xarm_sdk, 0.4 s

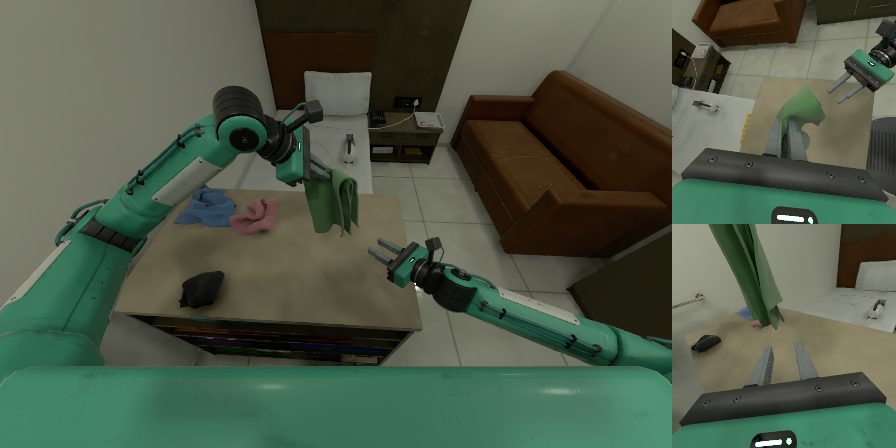R 477 -114 994, 69 68 -23, 70 -72 -1, 32. L 545 27 1192, 38 -55 -74, -90 -5 -42, 8. Base. Head 0 50. Camera 132 -1 1505, 64 0 -77, 0 -100 0
right.set_servo_cartesian([477.2, -113.6, 993.8, -177.9, -76.6, 42.3])
right.set_gripper_position(245)
left.set_servo_cartesian([545.4, 27.2, 1192.0, -150.2, -31.2, -103.2])
left.set_gripper_position(60)
base.move(0.0, 0.0, 0.0)
head.move(0.0, 50.0)

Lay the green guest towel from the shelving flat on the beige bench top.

right.set_servo_cartesian([496.8, -78.5, 1001.4, -1.0, -87.4, -134.5])
left.set_servo_cartesian([574.1, 24.1, 1220.4, -150.2, -31.3, -103.0])
left.set_gripper_position(42)
